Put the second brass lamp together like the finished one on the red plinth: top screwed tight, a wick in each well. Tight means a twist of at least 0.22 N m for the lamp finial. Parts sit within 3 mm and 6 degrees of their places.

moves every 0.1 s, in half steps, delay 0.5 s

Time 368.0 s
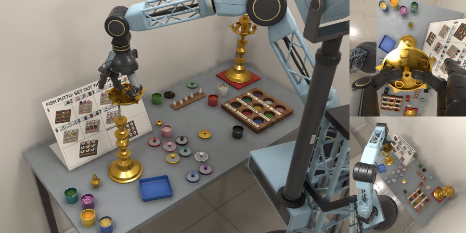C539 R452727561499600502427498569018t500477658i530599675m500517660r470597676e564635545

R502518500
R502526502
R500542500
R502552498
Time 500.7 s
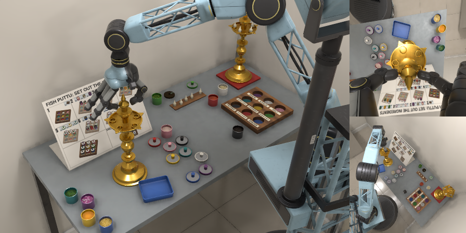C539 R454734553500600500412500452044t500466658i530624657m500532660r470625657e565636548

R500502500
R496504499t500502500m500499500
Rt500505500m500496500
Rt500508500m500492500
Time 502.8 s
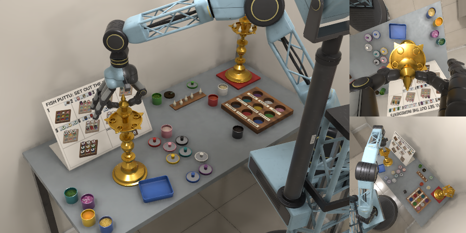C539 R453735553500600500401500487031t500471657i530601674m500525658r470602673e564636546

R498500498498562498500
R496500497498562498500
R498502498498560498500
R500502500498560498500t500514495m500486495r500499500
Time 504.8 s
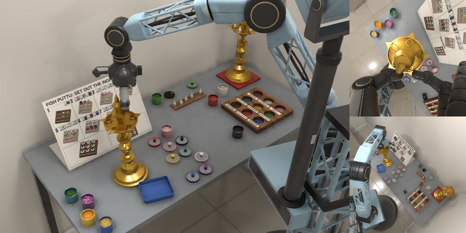C539 R455734554500600495490505599020t500477658i530624658m500520660r470624657e563634535

hold
Rt500500501
hold
Rt500501500
Rt500497500m500504500
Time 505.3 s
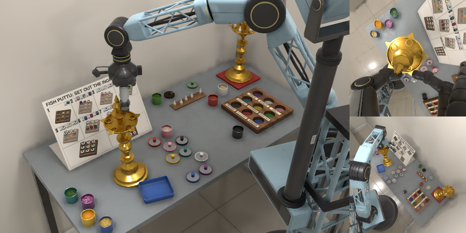C539 R455734554500600495490505599023t500475658i530625657m500520660r470625657e564634535

R496504499t500493500m500508500
Rt500488500m500510500
R496504499t500486500m500509500
Rt500487500
hold
Rt500496499
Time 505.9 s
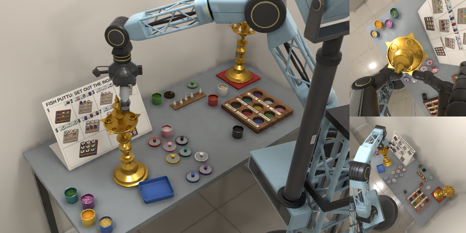C539 R455734554500600495489505599025t500475659i530625657m500522660r470625657e564634535

Rt500500499
Rt500503500
Rt500505500
Rt500506500
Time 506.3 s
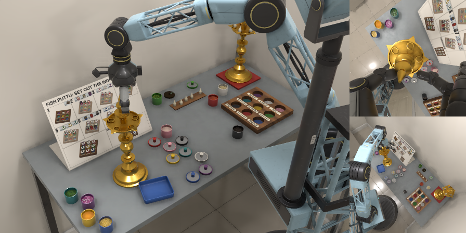C539 R454734554500600495489505599051t500458659i530625657m500532660r470625657e563634535

R500500500502480500500t500507500
R500500500502442500500t500507500
R500500500502414502500t500507500
R502500502502402502500t500507500
R502500502502400502500
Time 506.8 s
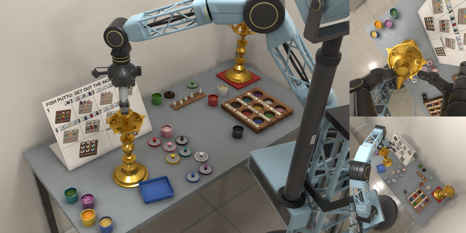C539 R454734554500600495490505599051t500458659i530625657m500532660r470625657e563634535

R500500500502402502500t500506500
R500502498500404502500
R500500498499406504500t500503499
R500500498499406504500
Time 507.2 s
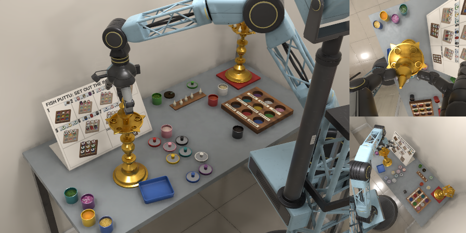C539 R454734553501600497450503586047t500462659i530625657m500532660r470625657e563634538

R502500498499406504500t500499499
R503500496500408502500t500497499
R503500492500422502500
R502500488500442500500
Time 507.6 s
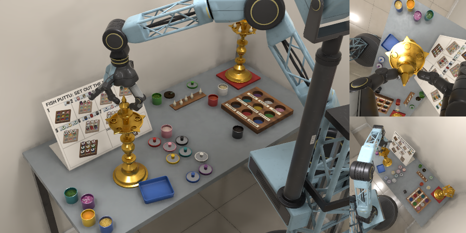C539 R454734553502600499406502534042t500468659i530625657m500532660r470625657e564635542

R503498490500468500500
R501498494
R500500498500498500500
hold
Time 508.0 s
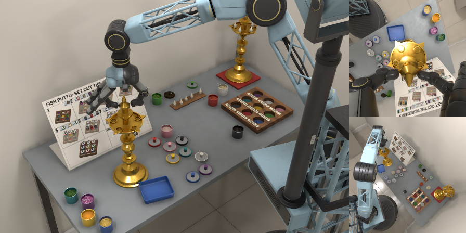C539 R454734553500600500405500469043t500467658i530625657m500532660r470625657e566635547

R500500500
R500500500
R498500500t500502500m500499500
R496502499t500506500m500495500
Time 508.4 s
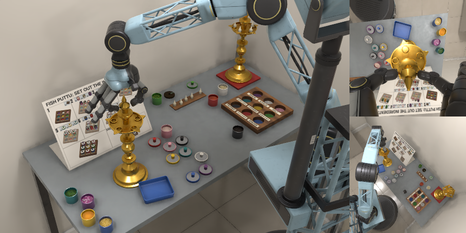C539 R455734551500600500413500450044t500465658i530625657m500532660r470625657e566635548

Rt500509500m500492500
Rt500505500m500490500
Rt500499500m500495500
Rt500502498i500498501m500494497r500498501
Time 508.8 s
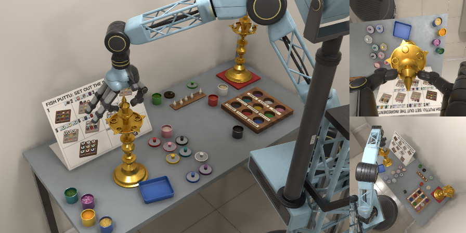C539 R454734551500600500413500450044t500465658i530625657m500532660r470625657e565635548

Rt500508496i500495504m500487493r500494505
Rt500513494i500493506m500480489r500493506
Ri500492506r500492506
Rt500514494i500492506m500479489r500492506
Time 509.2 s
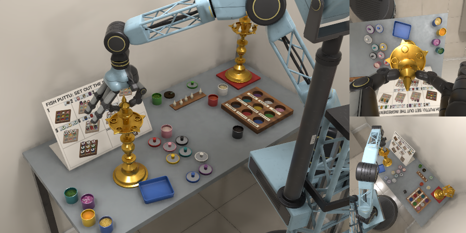C539 R454735551500600500413500450034t500470659i530625657m500527661r470625657e565636548

Ri500492506m500479490r500492506
R500498500500516500500i500492505r500492505
R500498500500540500500i500492505r500492505
R500498500500556500500i500492505r500492505
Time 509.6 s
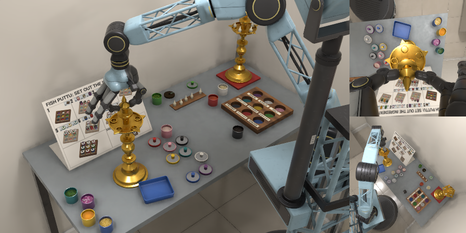C539 R454735551500600500413500450032t500470657i530618662m500525660r470618663e565636548

R500500498500560500500i500492505r500492505
R500500500500560500500i500492505r500492504
R502500498500562500500i500493504r500494503
R501500496500562498500r500495502
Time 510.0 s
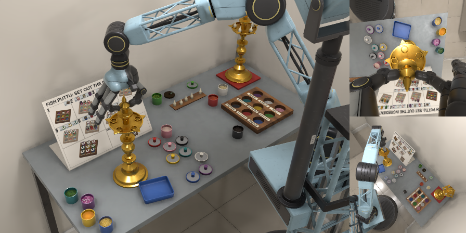C539 R454735551500600500408500461031t500471657i530608669m500525660r470608669e565635547

R501502496500562498500
R500502500500562500500
R498502498500562500500
R496502497500562498500
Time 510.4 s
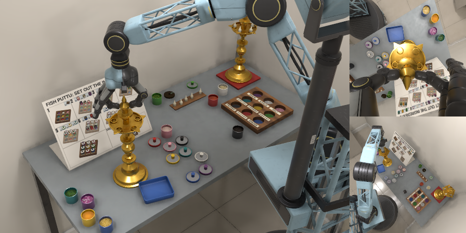C539 R454735551500600500400500502031t500471657i530599675m500525659r470598675e565635544

R496502501500560498500
R496500503500560498500
R497500504500560498500
R496502501500560498500
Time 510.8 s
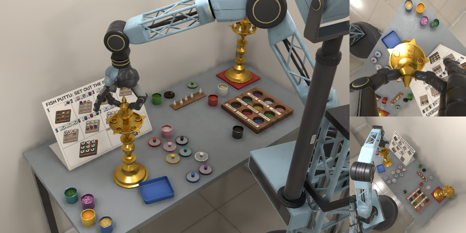C539 R455734552500600500407500538030t500471657i530597676m500523659r470596676e565634540

R496502499498560498500
R498502500498560498500t500512495m500488494r500499501
R498502502499560496500
R498500500499560496500t500512497m500488496
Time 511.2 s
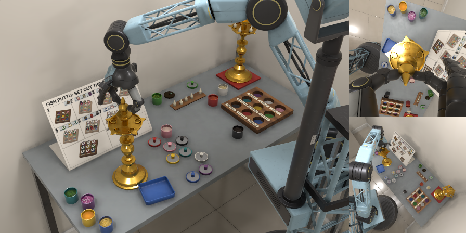C539 R455734551500600499435501576024t500471657i530597676m500518657r470596676e564634537

R496500501498560498500t500509498i500499500m500492498r500499500
R497502504498560498500t500507499m500496501r500499500
R499502504498558498500t500503500i500499500m500504503r500499500
R497502504498542498500t500502502i500498501m500503504
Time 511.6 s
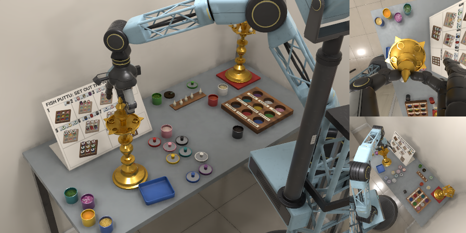C539 R455734551501600498467502594016t500476655i530597676m500514655r470596676e564633535

R498502502500520498500t500500502i500499500m500504503r500501499
R498504502500506498500t500497503i500529481m500508504r500531480
Rt500494503m500509503
R500500502500500500500t500493503r500522486
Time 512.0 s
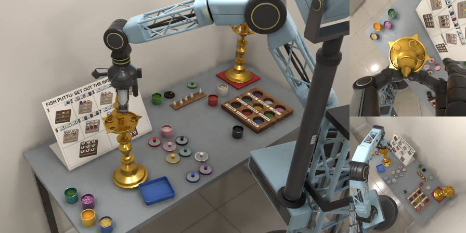C539 R455734551501600496509504600004t500482655i530596676m500508654r470594676e563633532

Rt500493503r500508493
hold
Rt500497502
hold
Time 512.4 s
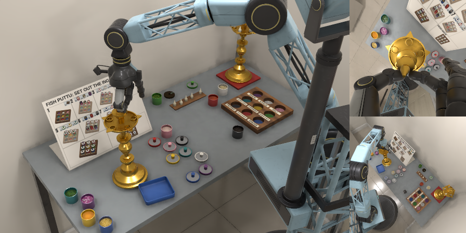C539 R456734551501600496523504597010t500482656i530610668m500515659r470610668e563633532

Rr500503497
R500500500t500500501r500503497
Rt500501501r500503497
Rr500506495
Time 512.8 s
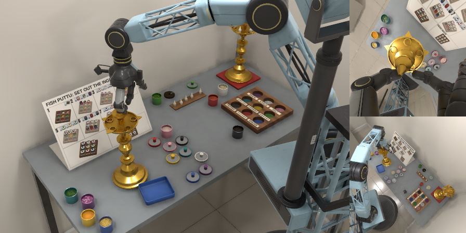C539 R456733551500600496523504597022t500475658i530624658m500520660r470621660e564633531

Rt500502500
Rr500508493
R496502503t500499499m500503500r500503497
R494504503
R492504503t500498499m500503500
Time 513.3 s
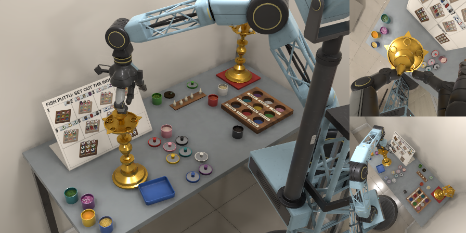C539 R457733551500600496523504597023t500475659i530624657m500520660r470618663e564632531

Rt500497499m500503500
hold
Rt500495500m500504500
R496502501m500502500
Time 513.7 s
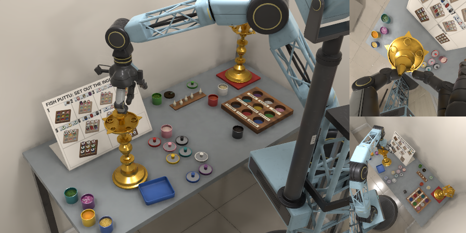C539 R456733551501600496523504597024t500475659i530624657m500521660r470624657e564633531

Rt500494500m500504500
Rt500496500m500502500
Rt500494501m500504500
Rt500498500m500502500
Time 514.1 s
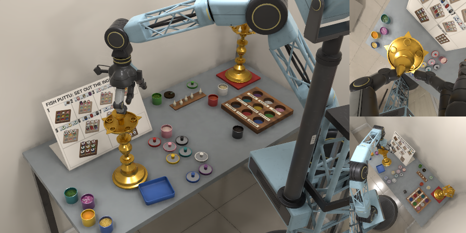C539 R456734551501600496523504597032t500471657i530624657m500526660r470624657e564633531

Rt500498500m500505500
Rt500497500m500505501
R501502504500498500500t500497502m500506502
Rt500499501
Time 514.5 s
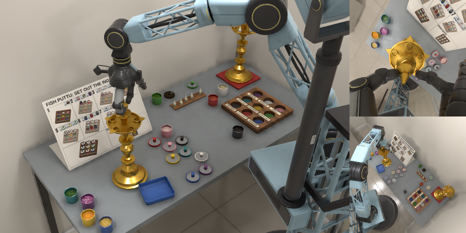C539 R455734550501600496523504597043t500463659i530624657m500529660r470624657e564633531

Rt500499505m500504505
Rt500500504m500503504
hold
Rt500502501
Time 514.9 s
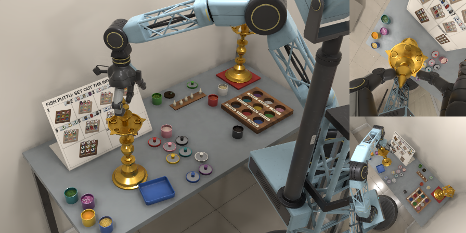C539 R455734551501600496523504597051t500460659i530624657m500534661r470624657e563633531

Rt500502499
hold
Rt500501499
Rt500501500
R500500500500498500500
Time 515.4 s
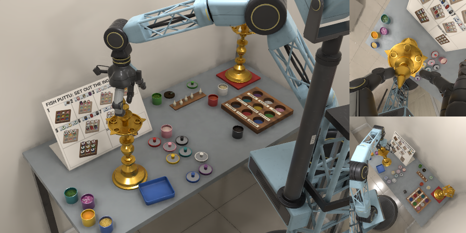C539 R455734551501600496522504597057t500458664i530624657m500539666r470624657e563633532

R499502494502492500500
R497502490504482501500
R496502487506470503500
R495502489506462503500
R499502494504460503500
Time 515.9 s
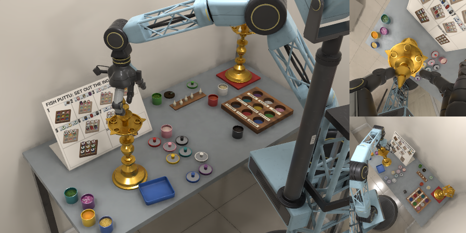C539 R455734551501600496521504598057t500459664i530624657m500539666r470624657e563633532

R500500498502460500500
R500500500500460500500
R500500500500462500500
R500500500500462502500
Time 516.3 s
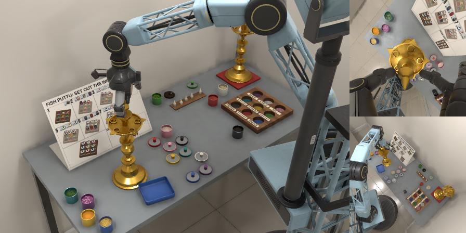C539 R454735549500600500499500600056t500460664i530624657m500539666r470625657e563633531

R502498500500466502500
R502498498500472500500
R500500500500482500500
hold
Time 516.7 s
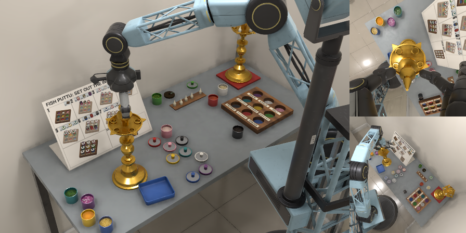C539 R454735549500600500474500597056t500460664i530624657m500539666r470625657e563633533

R502500500500498500500t500503495m500497495
Rt500504497m500498500
Rt500503499i500498502m500495499r500497502
R500498502t500500499i500501499m500498497r500501500
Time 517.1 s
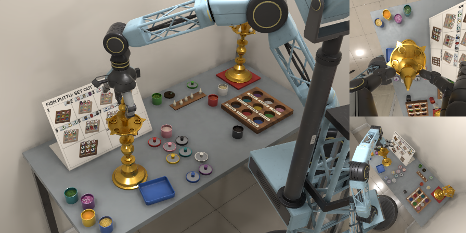C539 R454735549500600500455500589056t500460664i530624657m500539666r470625657e564633534

Rt500501499m500500499r500501499
Rt500501501i500498501m500497499r500499501
Rt500500498i500501499m500500498r500501500
Rt500500501i500501500m500499499
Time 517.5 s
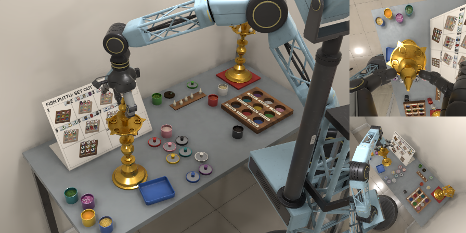C539 R454735548500600500454500589049t500463661i530624658m500535664r470623658e564633534

Rt500503500i500496503m500496498r500496504
Rt500502499i500499500m500500499r500500499
Rt500505498i500501499m500497499r500501499
Rt500507498i500506495m500494499r500502498
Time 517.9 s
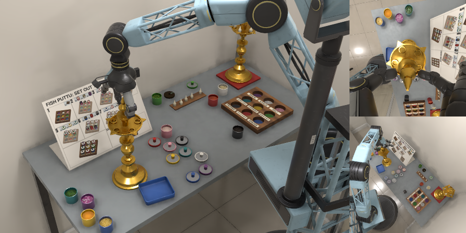C539 R454735549500600500454500589047t500464659i530624657m500533661r470624657e564633534

Rt500510500m500491500
Rt500504500m500496500
Rt500503498i500499500m500494497r500501499
Rt500509495i500496504m500483491r500498501
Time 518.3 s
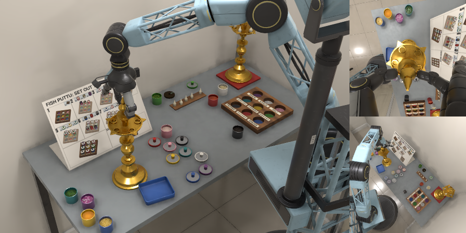C539 R454735549500600500454500589043t500466658i530619662m500532660r470621660e564633534

Rt500516491i500493506m500474484r500495504
Ri500492506m500474486r500493505
Rt500517492i500492506m500473486r500494504
Ri500492506r500496503
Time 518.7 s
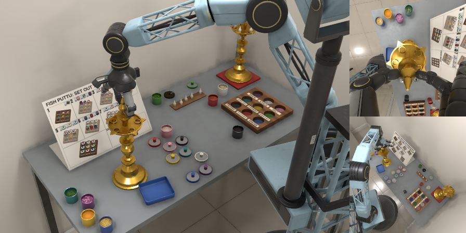C539 R454735549500600500454500589033t500471658i530623659m500527660r470621660e564633534

Ri500492505
Ri500492505r500502499
Ri500492505
Ri500492505
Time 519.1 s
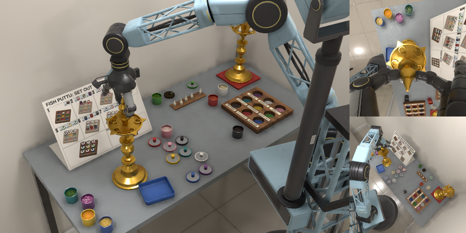C539 R454735549500600500454500589031t500472657i530614666m500526659r470607671e564633534

hold
hold
R500496500500510500500
R500496500500520500500
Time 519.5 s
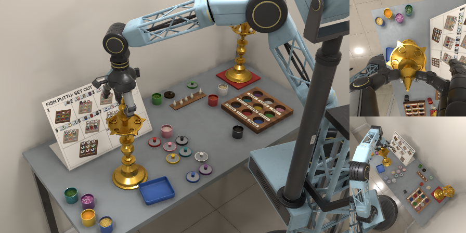C539 R454735549500600500454500589031t500472657i530606671m500526659r470608670e564633534

R502498500500524500500
R502498500500526500500
R500498498500526500500
R498498498500526500500
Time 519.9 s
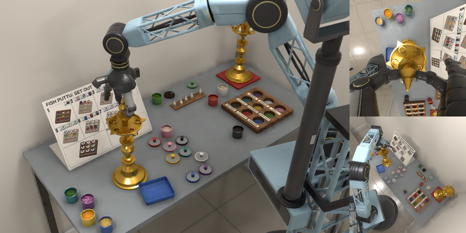C539 R454735549500600500456500590031t500472657i530600675m500526659r470608670e564633534

R498498498498518500500
hold
hold
Rt500513494m500480491
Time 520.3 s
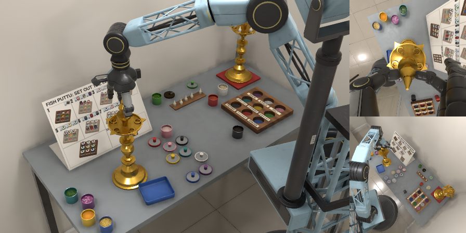C539 R455735549500600500471499596030t500472658i530600675m500525659r470608670e564633533

Rt500505498m500493497
Rt500499500m500499500
Rm500501500
hold
